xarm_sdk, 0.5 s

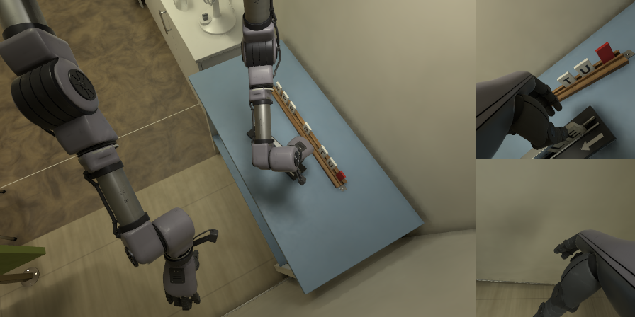R 618 76 210, 0 0 -100, 100 0 0, 96, tips 15 -12 123, 26 105 124, 5 106 125, -16 106 122, -40 102 103. L 231 417 94, -13 -3 -99, 63 -78 -6, 27, tips 15 -25 125, 22 -68 125, 5 -68 125, -11 -41 64, -27 -38 58. Base. Camera 571 204 939, -38 -1 -93, 1 100 -1
right.set_servo_cartesian([618.4, 75.6, 210.3, -180.0, 0.0, 90.0])
right.set_gripper_position(850)
right.move_thumb(15.0, -12.0, 123.1)
right.move_index(25.9, 105.4, 124.4)
right.move_middle(5.0, 106.2, 125.3)
right.move_ring(-16.1, 106.2, 121.7)
right.move_little(-39.7, 102.0, 103.2)
left.set_servo_cartesian([230.5, 416.8, 94.2, -176.6, 7.1, 39.2])
left.set_gripper_position(242)
left.move_thumb(14.6, -25.5, 124.7)
left.move_index(22.3, -67.9, 125.2)
left.move_middle(5.0, -67.7, 125.4)
left.move_ring(-11.4, -40.8, 64.2)
left.move_little(-27.1, -37.8, 58.1)
base.move(0.0, 0.0, 0.0)

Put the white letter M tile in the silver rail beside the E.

right.set_servo_cartesian([618.1, 75.5, 210.0, -180.0, 0.0, 90.0])
left.set_servo_cartesian([102.4, 409.2, 105.8, -172.4, 12.7, 34.1])
left.move_thumb(14.6, -26.1, 124.7)
left.move_index(22.3, -68.0, 125.2)
left.move_middle(5.0, -68.6, 125.3)
left.move_ring(-11.5, -39.7, 65.5)
left.move_little(-27.4, -37.7, 58.8)
base.move(-0.1, -0.2, 0.0)
